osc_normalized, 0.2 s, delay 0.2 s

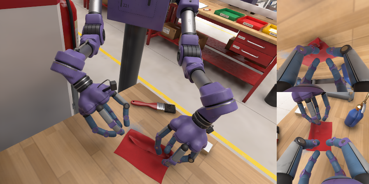R 772 97 998, 19 73 -66, 57 -63 -53, 36, tips 0 -27 179, 27 0 179, 0 28 178, -28 0 178. L 797 286 939, 21 -31 -93, 22 94 -27, 37, tips 0 28 179, 28 0 179, 0 -28 179, -28 0 179. Camera 1151 152 1506, -76 -3 -65, -18 97 16

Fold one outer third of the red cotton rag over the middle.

[0.000, 0.000, 0.000, 0.000, 0.000, 0.000, 0.63, 0.000, 0.000, 0.000, 0.000, 0.000, 0.000, 0.000, 0.000, 0.000, 0.000, 0.000, 0.000, 0.024, 0.019, 0.098, 0.000, 0.000, 0.000, 0.62, 0.000, 0.000, 0.000, 0.000, 0.000, 0.000, 0.000, 0.000, 0.000, 0.000, 0.000, 0.000]
